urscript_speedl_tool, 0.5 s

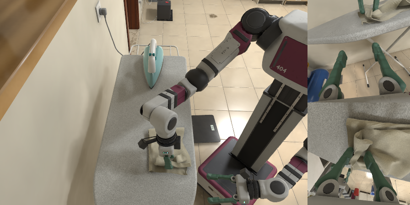R 56 733 371, 11 98 -14, 14 12 98, 30. L 207 789 290, -96 26 12, 12 -1 99, 70. Camera 1642, 0 75 67, 100 0 0

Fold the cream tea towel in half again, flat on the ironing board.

speedl(in_tool([-0.012, -0.082, 0.012, 0.14, 0.04, -0.11]), a=5) # right
rq_move(178) # right
speedl(in_tool([0.000, 0.000, 0.000, 0.00, 0.00, 0.00]), a=5) # left
rq_move(77) # left
